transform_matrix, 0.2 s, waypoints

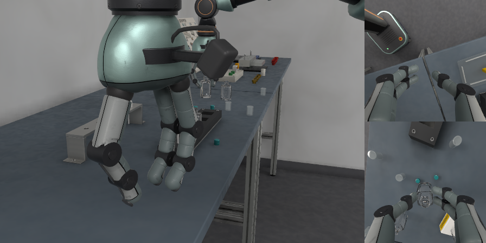R 358 -574 937, 0 -1 -100, 99 13 0, 27, tips 0 -23 145, 12 22 146, -12 22 146. L 420 332 1013, 0 0 -100, 60 80 0, 26, tips 0 22 146, 12 -21 146, -12 -21 147. Base. Camera 374 656 1164, 5 -96 -28, -100 -5 0
right matrix: -0.127 0.992 -0.002 0.358 0.992 0.127 -0.008 -0.574 -0.008 -0.003 -1.000 0.937; gripper: 0.027; thumb: 0.000 -0.023 0.145; index: 0.012 0.022 0.146; middle: -0.012 0.022 0.146
left matrix: -0.799 0.601 0.000 0.420 0.601 0.799 0.000 0.332 -0.001 0.000 -1.000 1.013; gripper: 0.026; thumb: 0.000 0.022 0.146; index: 0.012 -0.021 0.146; middle: -0.012 -0.021 0.147
base: 0.000 0.000 0.000

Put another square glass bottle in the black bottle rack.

right matrix: -0.013 1.000 -0.004 0.362 1.000 0.013 0.002 -0.510 0.002 -0.004 -1.000 0.944; gripper: 0.012; thumb: 0.000 -0.010 0.141; index: 0.012 0.013 0.144; middle: -0.012 0.013 0.144
left matrix: -0.799 0.601 0.000 0.421 0.601 0.799 -0.002 0.332 -0.001 -0.002 -1.000 1.013; thumb: 0.000 0.022 0.145
